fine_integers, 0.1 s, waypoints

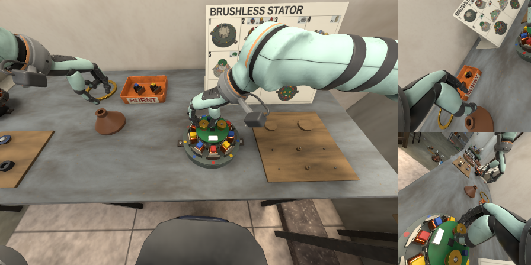R 426 9 949, 0 -1 -100, 24 97 -1, 18, tips 13 24 104, 20 55 105, 5 55 105. L 465 273 1002, 0 0 -100, -96 26 0, 16, tips 13 -19 104, 13 -59 105, 6 -36 62. Base. Head 3 41. Camera 214 6 1231, 54 4 -84, 6 -100 -2
42587,882,94888,-3811,-31157,152,1839,1293,2414,10401,2038,5484,10495,539,5541,10481,46525,27290,100161,19065,-24949,-7,1604,1315,-1887,10428,1295,-5882,10521,551,-3621,6199,0,0,0,587,7213

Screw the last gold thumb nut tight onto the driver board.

42605,908,94863,-10695,-29472,77,447,1466,3814,9996,1903,4860,10313,511,4925,10261,46564,27328,100136,19074,-24952,-18,1616,1353,-1912,10388,1291,-5866,10522,549,-3701,6160,-39,-21,-1,616,7357
